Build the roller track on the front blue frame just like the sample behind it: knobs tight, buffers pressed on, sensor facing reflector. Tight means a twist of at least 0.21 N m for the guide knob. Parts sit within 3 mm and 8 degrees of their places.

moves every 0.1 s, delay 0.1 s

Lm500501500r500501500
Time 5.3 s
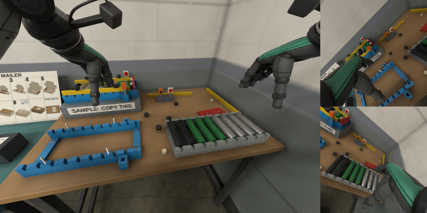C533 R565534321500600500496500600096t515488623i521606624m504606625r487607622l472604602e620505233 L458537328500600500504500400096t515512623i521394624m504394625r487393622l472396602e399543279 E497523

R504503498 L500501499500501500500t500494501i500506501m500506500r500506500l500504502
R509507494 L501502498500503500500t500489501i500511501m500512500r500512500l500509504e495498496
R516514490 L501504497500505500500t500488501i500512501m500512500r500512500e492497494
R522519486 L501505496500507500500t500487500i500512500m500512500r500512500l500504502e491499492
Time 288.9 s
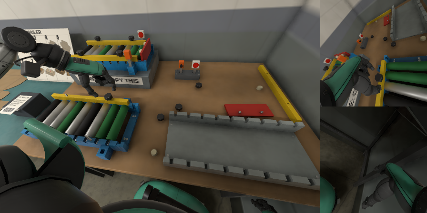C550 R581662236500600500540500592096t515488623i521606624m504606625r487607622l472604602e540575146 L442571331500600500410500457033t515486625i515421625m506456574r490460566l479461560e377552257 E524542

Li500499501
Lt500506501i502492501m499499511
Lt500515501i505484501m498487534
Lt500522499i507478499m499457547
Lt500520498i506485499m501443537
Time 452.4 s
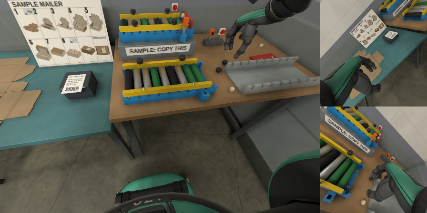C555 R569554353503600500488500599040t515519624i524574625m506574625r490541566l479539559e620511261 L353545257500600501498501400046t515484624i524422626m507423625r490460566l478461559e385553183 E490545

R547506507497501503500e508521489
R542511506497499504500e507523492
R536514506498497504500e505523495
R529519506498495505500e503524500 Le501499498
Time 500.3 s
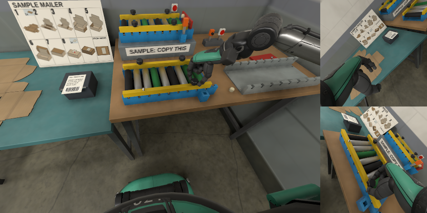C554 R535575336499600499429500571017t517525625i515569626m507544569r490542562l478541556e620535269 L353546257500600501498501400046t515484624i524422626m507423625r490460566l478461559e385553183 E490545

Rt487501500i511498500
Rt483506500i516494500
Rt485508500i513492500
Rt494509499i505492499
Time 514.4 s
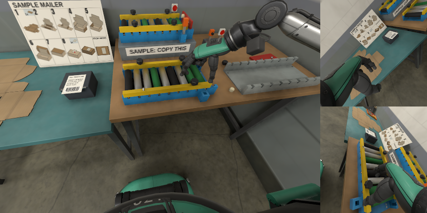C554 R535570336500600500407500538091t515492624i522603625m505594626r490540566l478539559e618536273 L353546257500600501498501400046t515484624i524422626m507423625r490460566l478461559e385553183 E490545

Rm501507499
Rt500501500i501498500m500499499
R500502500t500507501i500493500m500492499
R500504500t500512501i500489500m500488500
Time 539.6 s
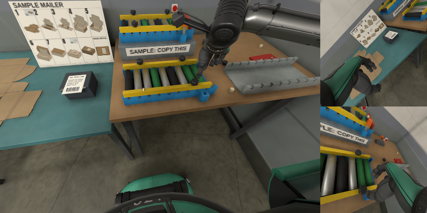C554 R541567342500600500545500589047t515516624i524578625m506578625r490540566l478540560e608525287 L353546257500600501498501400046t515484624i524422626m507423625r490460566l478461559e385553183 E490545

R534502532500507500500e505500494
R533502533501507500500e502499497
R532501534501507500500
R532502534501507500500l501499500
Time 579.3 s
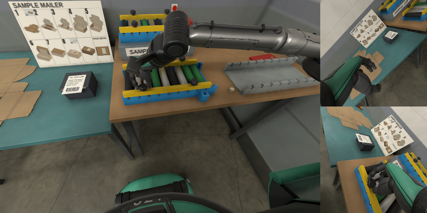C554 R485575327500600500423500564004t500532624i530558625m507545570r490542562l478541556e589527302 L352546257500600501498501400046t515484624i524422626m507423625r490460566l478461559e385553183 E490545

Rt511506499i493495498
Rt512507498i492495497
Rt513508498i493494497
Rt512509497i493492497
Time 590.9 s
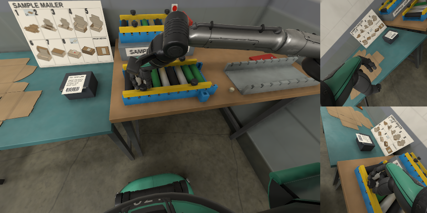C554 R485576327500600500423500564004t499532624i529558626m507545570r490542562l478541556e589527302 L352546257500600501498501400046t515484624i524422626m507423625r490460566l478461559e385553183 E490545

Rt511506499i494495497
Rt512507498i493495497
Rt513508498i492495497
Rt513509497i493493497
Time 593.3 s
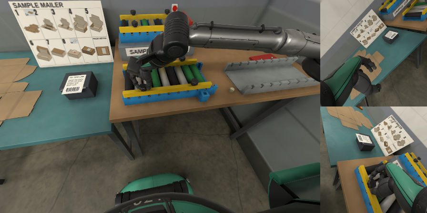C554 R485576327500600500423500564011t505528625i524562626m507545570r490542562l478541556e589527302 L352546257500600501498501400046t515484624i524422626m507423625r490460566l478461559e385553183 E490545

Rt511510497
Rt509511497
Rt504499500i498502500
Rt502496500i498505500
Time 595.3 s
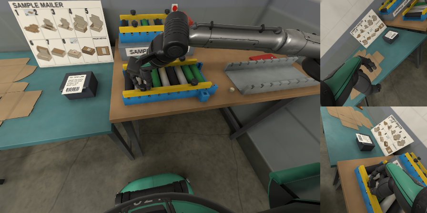C554 R485576327500600500423500564012t506527625i523563626m507545570r490542562l478541556e589527302 L352546257500600501498501400046t515484624i524422626m507423625r490460566l478461559e385553183 E490545

Rt510511497
Rt505500500i497500500
Rt503497500i499503500
Rt501496500i499504500
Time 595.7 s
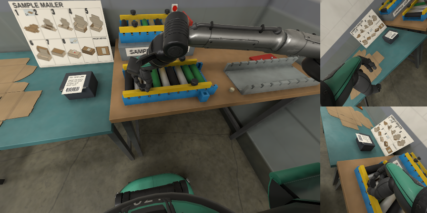C554 R485576327500600500423500564015t516525625i515566626m507545570r490542562l478541556e589527302 L352546257500600501498501400046t515484624i524422626m507423625r490460566l478461559e385553183 E490545

Rt496498499i503503499
R500500500t488501500i510500500
Rt483506500i515495500
Rt485508500i515492500
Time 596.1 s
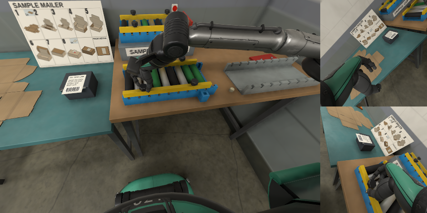C554 R485576327500600500423500564020t512522624i519569625m507545570r490542562l478541556e589527302 L352546257500600501498501400046t515484624i524422626m507423625r490460566l478461559e385553183 E490545

Rt493509499i507491499
Rt502510500i499491499
Rt508511499i494490498
Rt510508500i494492498
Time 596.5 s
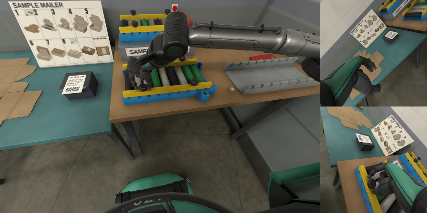C554 R485576327500600500423500564006t498531624i531559625m507545570r490542562l478541556e589527302 L352546257500600501498501400046t515484624i524422626m507423625r490460566l478461559e385553183 E490545

Rt509507500
Rt510506500i495494498
Rt510506499i494494498
Rt512507498i493495497
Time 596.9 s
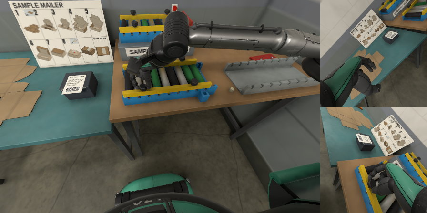C554 R485576327500600500423500564006t501531625i529559626m507545570r490542562l478541556e589527302 L352546257500600501498501400046t515484624i524422626m507423625r490460566l478461559e385553183 E490545

Rt513507498i493494497
Rt513509497i493493497
Rt512510497i494492497
Rt510511497i495491497
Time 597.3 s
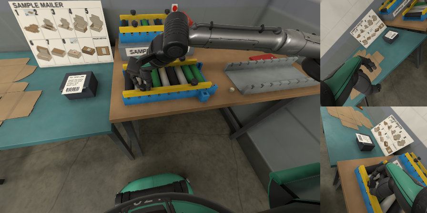C554 R485576327500600500423500564013t509526625i521564626m507545570r490542562l478541556e589527302 L352546257500600501498501400046t515484624i524422626m507423625r490460566l478461559e385553183 E490545

Rt505501500i496500500
Rt503499500i498502500
Rt502497500i499504500
Rt499497499i501503499
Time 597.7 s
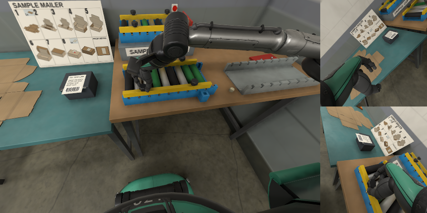C554 R485576327500600500423500564016t515524625i515566626m507545570r490542562l478541556e589527302 L352546257500600501498501400046t515484624i524422626m507423625r490460566l478461559e385553183 E490545

Rt492499500i508501500
Rt485503500i514497500
Rt484508500i516493500
Rt489509500i510492500
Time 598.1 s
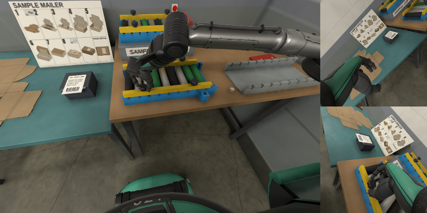C554 R485576327500600500423500564019t508523625i523568626m507545570r490542562l478541556e589527302 L353546257500600501498501400046t515484624i524422626m507423625r490460566l478461559e385553183 E490545

Rt498510499i502491499
Rt506511499i495490498
Rt509511499i493490498
Rt510507500i495494498
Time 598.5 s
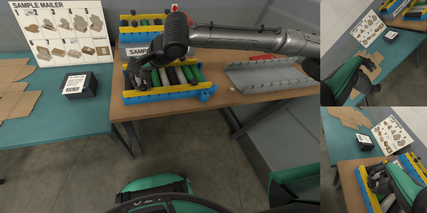C554 R486576327500600500423500564004t499532624i531558625m507545570r490542562l478541556e589527302 L352546257500600501498501400046t515484624i524422626m507423625r490460566l478461559e385553183 E490545

Rt510506500i495494498
Rt511506499i495494497
Rt512506498i494495497
Rt512507498i493494497
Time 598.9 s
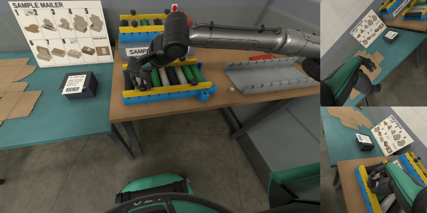C554 R485576327500600500423500564007t501530625i528559626m507545570r490542562l478541556e589527302 L352546257500600501498501400046t515484624i524422626m507423625r490460566l478461559e385553183 E490545

Rt512508498i492494497
Rt512509498i493493498
Rt511510497i494491497
Rt509511497
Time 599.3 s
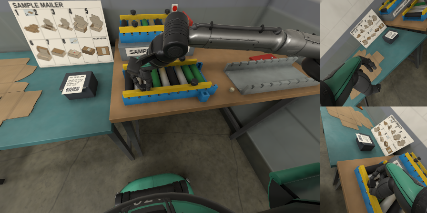C554 R485576327500600500423500564013t510526625i519564626m507545570r490542562l478541556e589527302 L352546257500600501498501400046t515484624i524422626m507423625r490460566l478461559e385553183 E490545

Rt505500500i498501500
Rt503497500i500504500
Rt502497500i500504500
Rt495498500i505503500
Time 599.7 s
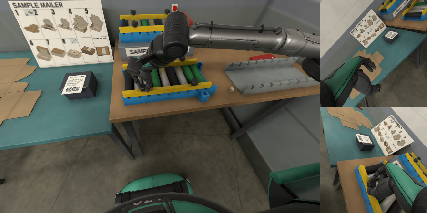C554 R485576327500600500423500564017t516524625i515567626m507545570r490542562l478541556e589527302 L352546257500600501498501400046t515484624i524422626m507423625r490460566l478461559e385553183 E490545

Rt487501500i511499500
Rt483506500i516494500
Rt486508500i513492500
Rt494509499i505491499
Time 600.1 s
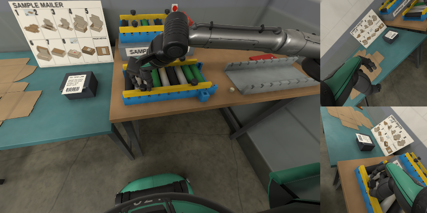C554 R485576327500600500423500564017t504524625i526567626m507545570r490542562l478541556e589527302 L353546257500600501498501400046t515484624i524422626m507423625r490460566l478461559e385553183 E490545

Rt503510499i497490498
Rt508511499i493489498
Rt510507500i495493498
hold
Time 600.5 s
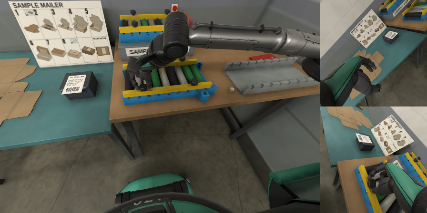C554 R485576327500600500423500564004t499532624i530558625m507545570r490542562l478541556e589527302 L352546257500600501498501400046t515484624i524422626m507423625r490460566l478461559e385553183 E490545

Rt510506499i495495497
Rt511506499i494495498
Rt512507498i493495497
Rt512507498i492494497
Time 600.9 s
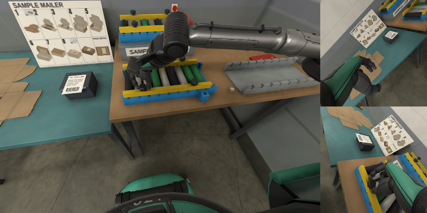C554 R485576327500600500423500564008t502530625i527560625m507545570r490542562l478541556e589527302 L352546257500600501498501400046t515484624i524422626m507423625r490460566l478461559e385553183 E490545

Rt513509497i493493497
Rt512510497i494492497
Ri496491498
Rt506501500i497500500
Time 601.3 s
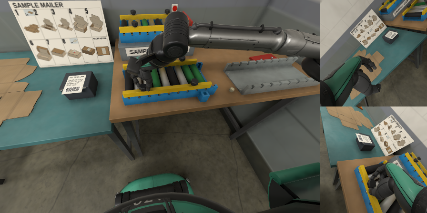C554 R485576327500600500423500564014t511526624i518565625m507545570r490542562l478541556e589527302 L352546257500600501498501400046t515484624i524422626m507423625r490460566l478461559e385553183 E490545

Rt503498500i498503500
Rt502496500i499504500
Rt498497500i502503500
Rt490500500i509500500
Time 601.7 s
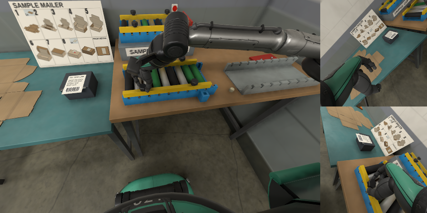C554 R485576327500600500423500564018t516524625i515568626m507545570r490542562l478541556e589527302 L352546257500600501498501400046t515484624i524422626m507423625r490460566l478461559e385553183 E490545

Rt484505500i515496500
Rt484508500i515492500
Rt491509499i508492499
Rt500510499i500491498
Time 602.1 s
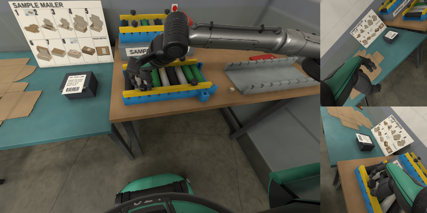C554 R485576327500600500423500564014t501526625i529565626m507545570r490542562l478541556e589527302 L352546257500600501498501400046t515484624i524422626m507423625r490460566l478461559e385553183 E490545

Rt507510499i495490498
Rt509510499i494490498
Rt509506500i495493498
Rt510506500i495494498
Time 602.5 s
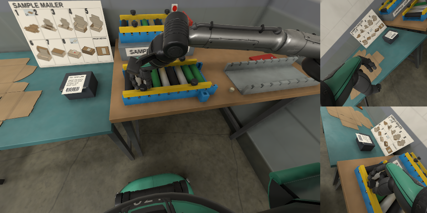C554 R485576327500600500423500564004t500532624i530558625m507545570r490542562l478541556e589527302 L352546257500600501498501400046t515484624i524422626m507423625r490460566l478461559e385553183 E490545

Rt511506499i494494497
Rt512506499i494495497
Rt513507498i493494497
Rt513508498i493493497
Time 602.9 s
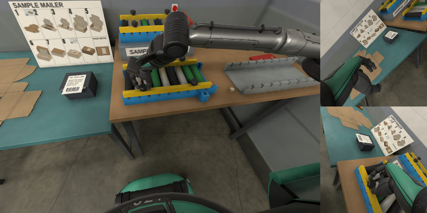C554 R485576327500600500423500564009t503529624i526561626m507545570r490542562l478541556e589527302 L352546257500600501498501400046t515484624i524422626m507423625r490460566l478461559e385553183 E490545

Rt513509497i493492497
R500500499t511510497i494491497
Rt509511497
Rt504500500i498502500
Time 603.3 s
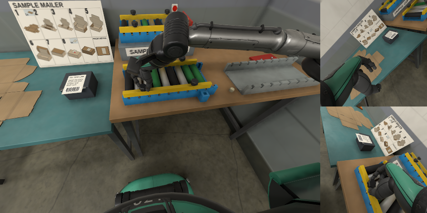C554 R485576327500600500423500564014t513525625i517565625m507545570r490542562l478541556e589527302 L353546257500600501498501400046t515484624i524422626m507423625r490460566l478461559e385553183 E490545

Rt502497500i499504500
Rt500497500i500504500
Rt493498500i506502500
Rt486502500i513498500
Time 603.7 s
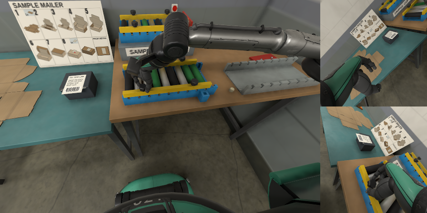C554 R485576327500600500423500564019t516523625i514569625m507545570r490542562l478541556e589527302 L352546257500600501498501400046t515484624i524422626m507423625r490460566l478461559e385553183 E490545

Rt483507500i516493500
Rt488509500i512491500
Rt497509499i504491499
Rt505510499i497490498
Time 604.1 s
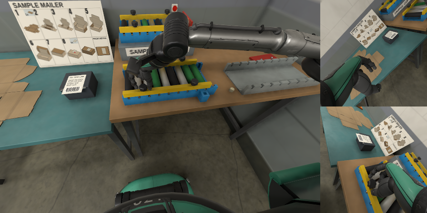C554 R485576327500600500423500564011t499528625i531563626m507545570r490542562l478541556e589527302 L352546257500600501498501400046t515484624i524422626m507423625r490460566l478461559e385553183 E490545

Rt508511499i493490497
Rt509507500i494493498
Rt509507500i495494499
Rt510506499i495495498
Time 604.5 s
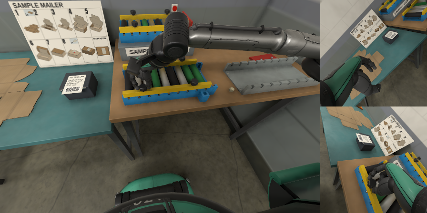C554 R485576327500600500423500564004t500532625i529558625m507545570r490542562l478541556e589527302 L352546257500600501498501400046t515484624i524422626m507423625r490460566l478461559e385553183 E490545

Rt511506498i494495497
Rt512507498i493495497
Rt512508498i492494497
Rt512509498i493493498
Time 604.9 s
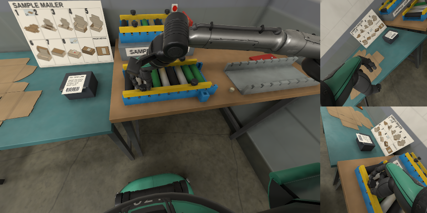C554 R485576327500600500423500564010t505528625i525562625m507545570r490542562l478541556e589527302 L352546257500600501498501400046t515484624i524422626m507423625r490460566l478461559e385553183 E490545

Rt511511497i494492497
Rt509511497
Rt504500500i498501500
Rt502497500i499503500
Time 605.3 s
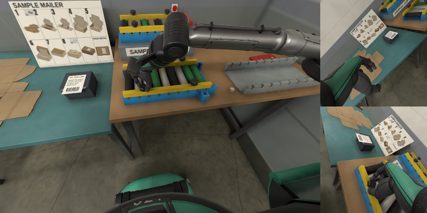C554 R485576327500600500423500564014t515526625i515565625m507545570r490542562l478541556e589527302 L352546257500600501498501400046t515484624i524422626m507423625r490460566l478461559e385553183 E490545

Rt501496500i499504500
Rt497498500i504503500
Rt489501500i510500500
Rt484506500i516495500
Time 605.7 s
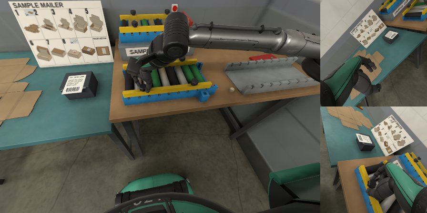C554 R485576327500600500423500564020t516522625i515569626m507545570r490542562l478541556e589527302 L353546257500600501498501400046t515484624i524422626m507423625r490460566l478461559e385553183 E490545

Rt484508500i514492500
Rt493509499i507491499
Rt502510499i499491498
Rt508511499i494490498
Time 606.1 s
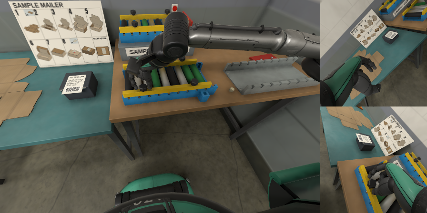C554 R485576327500600500423500564009t498529625i533562626m507545570r490542562l478541556e589527302 L352546257500600501498501400046t515484624i524422626m507423625r490460566l478461559e385553183 E490545

Rt510507500i494492498
hold
Rt509506500i495494498
Rt509507499
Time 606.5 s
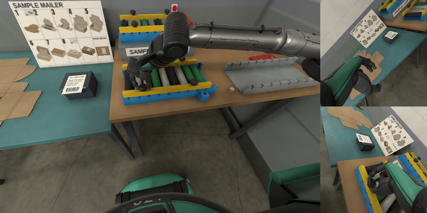C554 R485576327500600500423500564005t500531625i529558625m507545570r490542562l478541556e589527302 L352546257500600501498501400046t515484624i524422626m507423625r490460566l478461559e385553183 E490545

Rt510507499i495494498
Rt510507499i495494498
Rt510508499
Rt510508498i495494497
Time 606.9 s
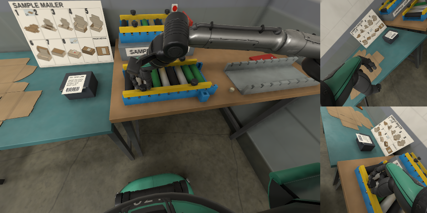C554 R485576327500600500423500564008t502529625i526560626m507545570r490542562l478541556e589527302 L352546257500600501498501400046t515484624i524422626m507423625r490460566l478461559e385553183 E490545

hold
Rt504500500i498502500
Rt502498500i501503500
Rt501497500i502505500
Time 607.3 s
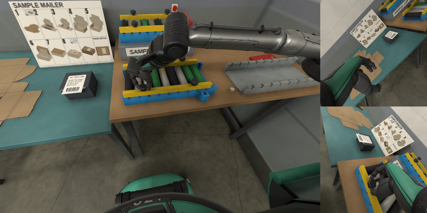C554 R485576327500600500423500564011t505527624i523563626m507545570r490542562l478541556e589527302 L353546257500600501498501400046t515484624i524422626m507423625r490460566l478461559e385553183 E490545

Rt499498500i502503500
Rt496501500i504500500
R500500500t493503500i506497500
Rt493506500i507495500
